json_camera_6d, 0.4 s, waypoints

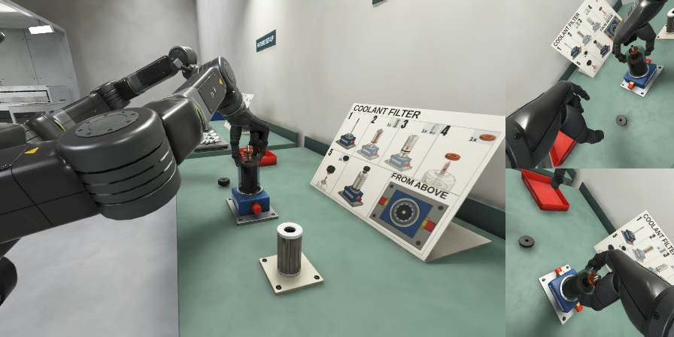R -12 -27 655, 3 95 32, 69 -25 68, 50, tips 15 13 124, 24 78 125, 6 79 125, -10 41 57, -22 41 51. L -110 -152 815, 3 95 32, -99 -2 14, 48, tips 15 -3 124, 15 -90 125, 7 -43 74, -10 -40 66, -21 -39 60. Camera 1183, -3 -95 -32
{"right": {"position": [-0.012, -0.027, 0.655], "rotation": [-0.728, -0.201, 0.656, 0.685, -0.253, 0.683], "gripper": 0.050, "thumb": [0.015, 0.013, 0.124], "index": [0.024, 0.078, 0.125], "middle": [0.006, 0.079, 0.125], "ring": [-0.010, 0.041, 0.057], "little": [-0.022, 0.041, 0.051]}, "left": {"position": [-0.110, -0.152, 0.815], "rotation": [-0.140, 0.317, -0.938, -0.990, -0.018, 0.142], "gripper": 0.048, "thumb": [0.015, -0.003, 0.124], "index": [0.015, -0.090, 0.125], "middle": [0.007, -0.043, 0.074], "ring": [-0.010, -0.040, 0.066], "little": [-0.021, -0.039, 0.060]}}

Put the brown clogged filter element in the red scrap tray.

{"right": {"position": [-0.011, -0.033, 0.653], "rotation": [-0.728, -0.200, 0.656, 0.685, -0.253, 0.683], "gripper": 0.035, "thumb": [0.017, 0.043, 0.117], "index": [0.023, 0.063, 0.122], "middle": [0.006, 0.063, 0.121], "ring": [-0.010, 0.042, 0.057], "little": [-0.021, 0.041, 0.051]}, "left": {"position": [-0.110, -0.152, 0.815], "rotation": [-0.140, 0.317, -0.938, -0.990, -0.017, 0.142], "gripper": 0.049, "thumb": [0.015, -0.003, 0.124], "index": [0.015, -0.091, 0.125], "middle": [0.007, -0.043, 0.074], "ring": [-0.010, -0.040, 0.066], "little": [-0.021, -0.039, 0.060]}}
